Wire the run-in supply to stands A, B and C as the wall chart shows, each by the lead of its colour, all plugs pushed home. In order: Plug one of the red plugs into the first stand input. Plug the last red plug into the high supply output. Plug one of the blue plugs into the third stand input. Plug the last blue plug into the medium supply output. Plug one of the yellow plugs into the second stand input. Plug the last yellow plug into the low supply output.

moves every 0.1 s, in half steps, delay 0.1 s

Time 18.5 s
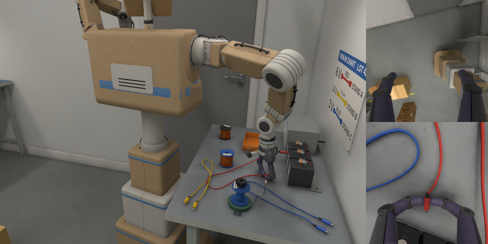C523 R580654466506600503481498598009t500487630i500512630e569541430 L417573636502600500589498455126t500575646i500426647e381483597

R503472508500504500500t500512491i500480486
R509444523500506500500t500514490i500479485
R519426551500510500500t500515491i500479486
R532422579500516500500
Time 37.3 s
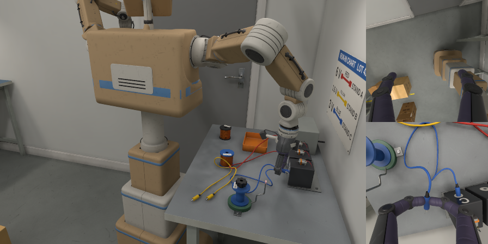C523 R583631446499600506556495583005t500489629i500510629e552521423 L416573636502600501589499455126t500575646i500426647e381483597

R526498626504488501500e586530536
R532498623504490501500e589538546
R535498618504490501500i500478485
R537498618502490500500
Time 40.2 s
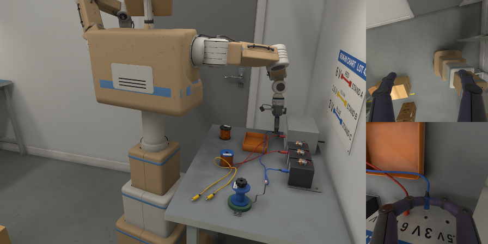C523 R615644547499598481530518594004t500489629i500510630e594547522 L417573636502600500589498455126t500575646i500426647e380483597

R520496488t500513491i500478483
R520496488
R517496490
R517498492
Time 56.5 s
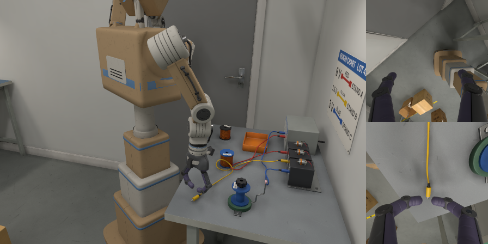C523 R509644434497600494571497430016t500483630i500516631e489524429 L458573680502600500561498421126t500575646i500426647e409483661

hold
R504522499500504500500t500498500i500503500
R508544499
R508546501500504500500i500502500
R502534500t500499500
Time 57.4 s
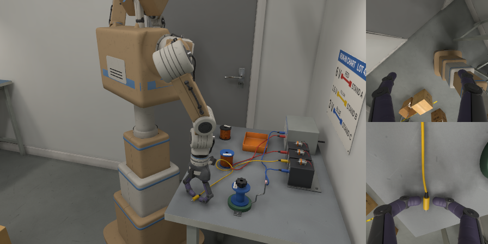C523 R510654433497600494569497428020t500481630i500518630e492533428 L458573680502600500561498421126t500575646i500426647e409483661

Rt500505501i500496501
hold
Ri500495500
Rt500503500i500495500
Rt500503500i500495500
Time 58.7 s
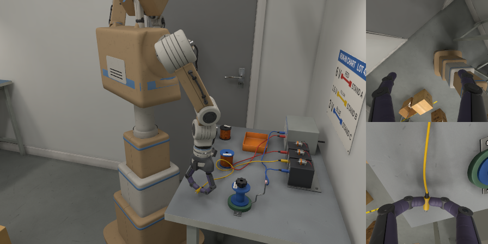C523 R514645435498600493580498440005t500489628i500510629e495525428 L457573680502600500561499421126t500575646i500426647e409483661

R563444543502418502500
R565450543500418502500e545478510
R567454541500418502500e543488510
R569458541499416504500e547494508
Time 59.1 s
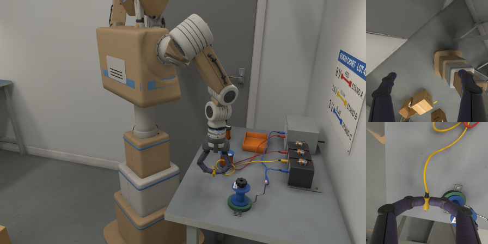C523 R528633444500600493600499494004t500489628i500510629e505518431 L458573680502600500561499421126t500575646i500426647e409483661

R571464542499418504500
R577472542500418502500
R581480543498422502500
R587484544498430502500
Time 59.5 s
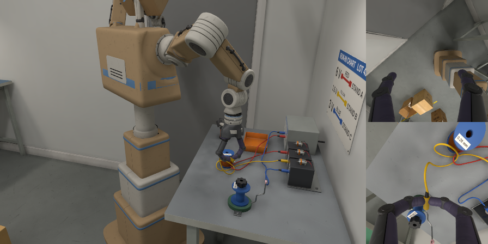C523 R544626453502600493585502553004t500489628i500510629e516518433 L458573680502600500561499421126t500575646i500426647e409483661

R591486546498440500500
R582492539500462500500
R563496528500482500500
R534496517
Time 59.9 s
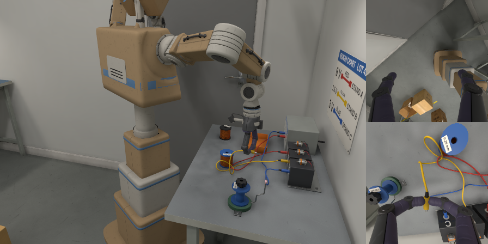C523 R563624463504600494556503583004t500489628i500510629e530524437 L458573680502600500561498421126t500575646i500426647e409483661

hold
hold
hold
B501500500
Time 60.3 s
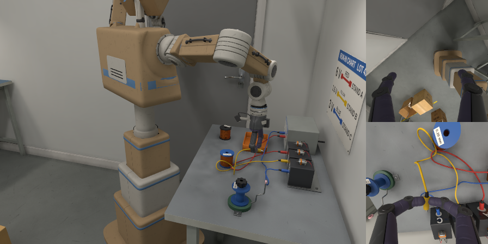C523 R568624465504600494553503585004t500489628i500510630e533527438 L458573680502600500561498421126t500575646i500426647e408483661

R498498500 B506501508
B516503521
B527505535
B534506544
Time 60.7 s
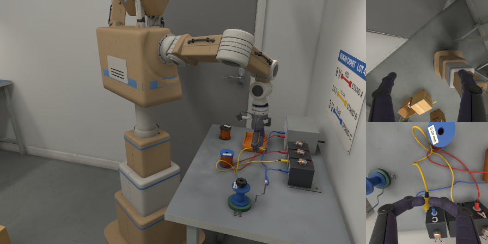C523 R572624470504600495551502586004t500489628i500510630e539527443 L456573681502600500563499422126t500575646i500426647e408483662

B537507549
B535506547
B531505541
B522504528
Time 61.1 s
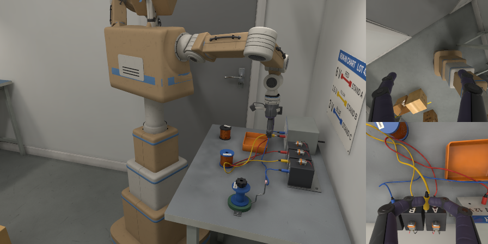C523 R593624500505600495539503592004t500489629i500510630e563527468 L449574694502600500573498432126t500575646i500426647e403483667

B512502515
hold
hold
Rt500514492i500478484
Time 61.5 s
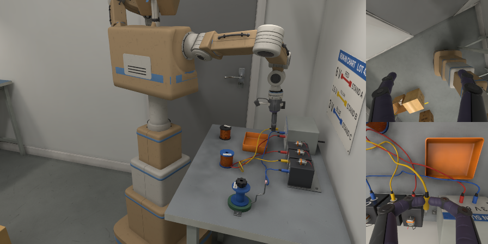C523 R599624512505600495534503594004t500489629i500510630e570526478 L445573698502600500576498436126t500575646i500426647e400483668

hold
hold
hold
hold
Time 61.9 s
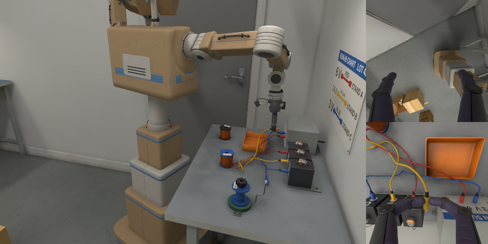C523 R599624512505600495534503594004t500489629i500510630e571527478 L445573698502600500576498436126t500575646i500426647e401483669

hold
hold
hold
hold
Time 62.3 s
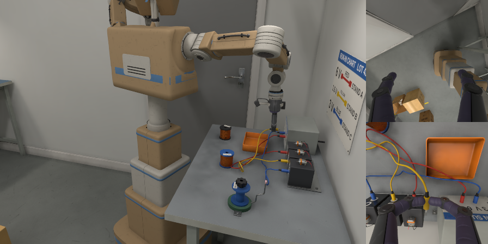C523 R599624511505600495534503594004t500489629i500510630e570527478 L445573698502600500576498436126t500575646i500426647e401483669

Re499512496
Re497522494
Re497522494
Re497522494
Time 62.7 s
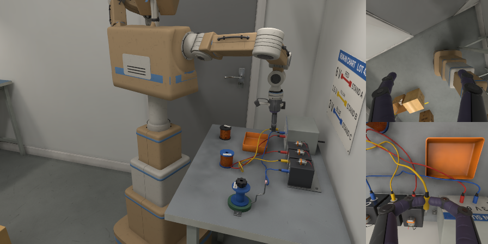C523 R599624511505600495534503594004t500489629i500510630e570529477 L445573698502600500576498436126t500575646i500426647e401483669

hold
R499498506e506520503
R507498527498500500500e523524521
R514498544496500501500
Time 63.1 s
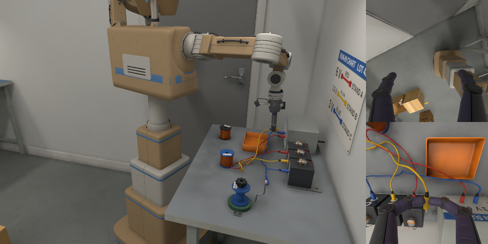C523 R599624512505600495534503594004t500489629i500510630e570533476 L445573698502600500576498436126t500575646i500426647e401483669

R513500540
R508498529498500502500
R503498523496498501500
R503498521
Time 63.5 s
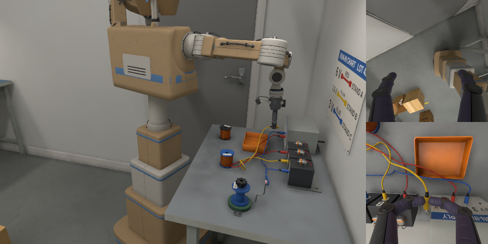C523 R602624520504600493534505594004t500489629i500510630e576536483 L445573698502600500576499435126t500575646i500426647e401483669

R503502525498500502500
R503504527
R505500523498500500500
R508496519496500499500e520504529
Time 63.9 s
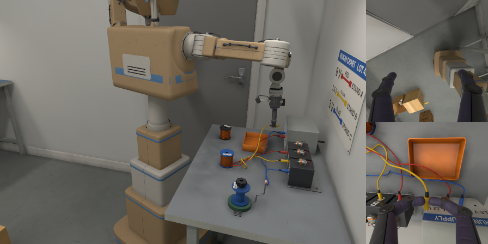C523 R603625525503600491533508594004t500489629i500510630e581538489 L445573698502600500576498436126t500575646i500426647e401483669

R507496521496500501500e524490535 Le504498503
R512504544494498503500e536486563
R526510580489498505500e556482614
R535522601483498506500e560480659
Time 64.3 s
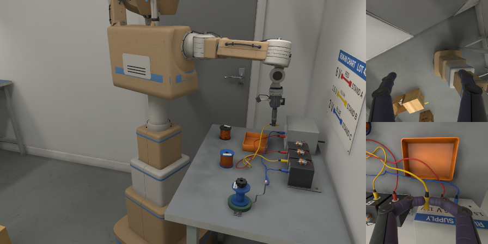C523 R605626531501599488533511594004t500489629i500510630e586537497 L445573697502600500576498436126t500575646i500426647e401483669

R536536606483498506500e539496675
R538544594485498504500t500513492i500477483
R533550569487498504500
R528552544492498503500
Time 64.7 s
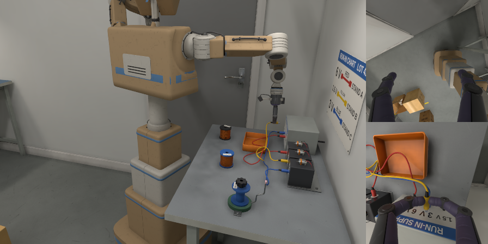C523 R612632550497597477531523592004t500489629i500510630e594537531 L445573698502600500576499435126t500575646i500426647e401483669

R521546521496498499500
R512530504
R502514498
hold
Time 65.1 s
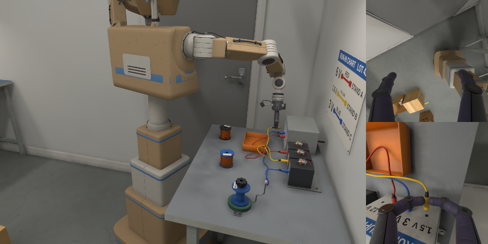C523 R618643558495596471529529591004t500489629i500510630e592545548 L445573698502600500576498435126t500575646i500426647e400483669

hold
hold
R506498499502500500500
R513500496
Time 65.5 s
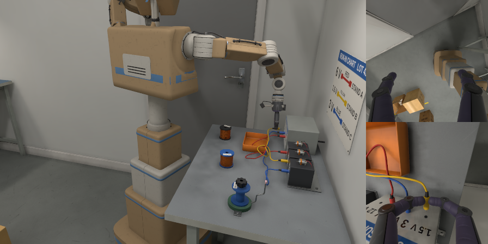C523 R618644558496596471529529591004t500489629i500510630e592546548 L445573698502600500576498436126t500575646i500426647e401483669

R515500494
R515498492500500502500
R517498492
R517498492
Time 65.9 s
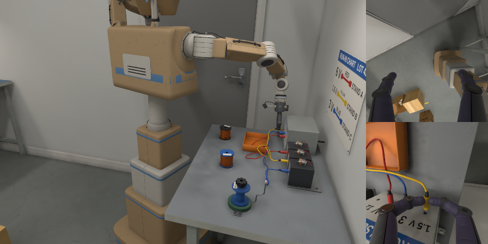C523 R622644557495596472529528591004t500489629i500510630e591547550 L445573698502600500576498436126t500575646i500426647e401483669

R517498494
R519498492
R517498492
hold
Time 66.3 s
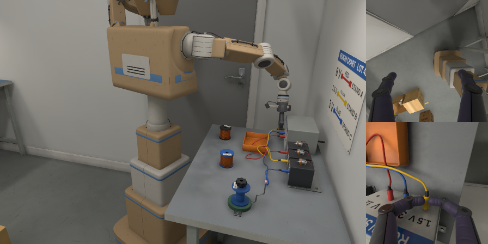C523 R624644556494596472529529591004t500488629i500509630e589550553 L444573698502600500576498436126t500575646i500426647e401483669

Rt500515490i500479484
hold
hold
R511498493500500498500
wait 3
R503500494t500511493i500483488
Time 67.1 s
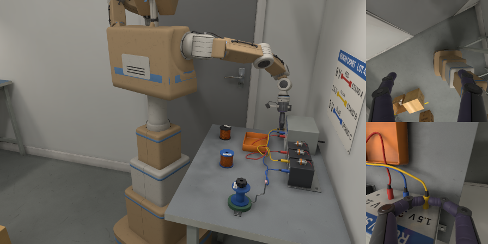C523 R625644556495596472529529591004t500488629i500509630e589550553 L444573698502600500576498436126t500575646i500426647e401483669

R494498497t500504498i500494497
R492496499t500499500i500501500
R492494499t500497500i500503500
R494486501t500495500i500505500
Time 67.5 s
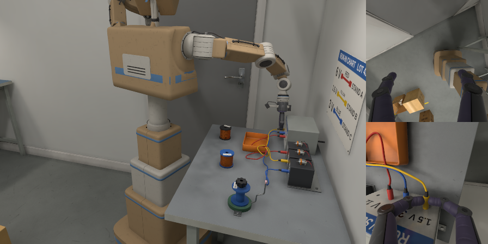C523 R624644557495596472529528591006t500487629i500510630e590548551 L445573698502600500576498436126t500575646i500426647e401483669

R491472507
R486454514502500500500t500499500i500504500
R476442515506500499500
R458440515516500498500
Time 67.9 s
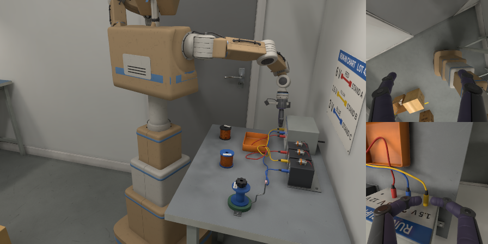C523 R623639559495596472529528591015t500483629i500514630e591544549 L445573698502600500576498436126t500575646i500426647e401483669

R444442513527502495500t500500501
R436442512533502494500e503456383
R432446511533500496500e493470398
R436452512526500499500e490482422
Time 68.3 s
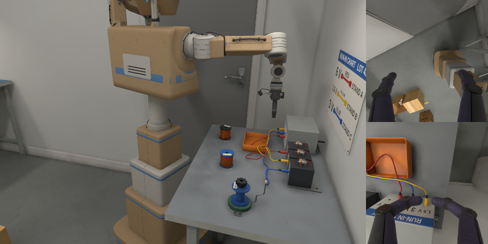C523 R615628562499599486530514594016t500483630i500516630e594534528 L445573698502600500576498436126t500575646i500426647e400483669

R450458510516500500500
R467470506
R483484504502502502500
hold
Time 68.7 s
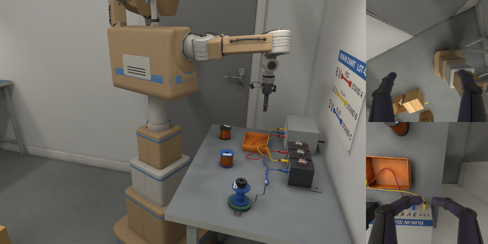C523 R603619564501600502530498595016t500483630i500516630e592531516 L445573698502600500576498436126t500575646i500426647e401483669

hold
hold
hold
hold
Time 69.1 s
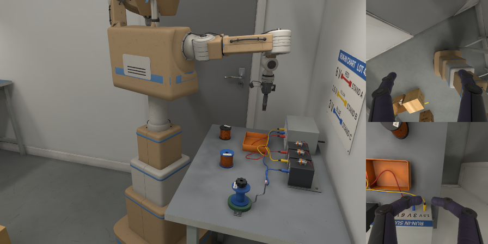C523 R602618565500600502531498595016t500483630i500516630e592531516 L445573698502600500576498436126t500575646i500426647e401483668

hold
hold
hold
hold
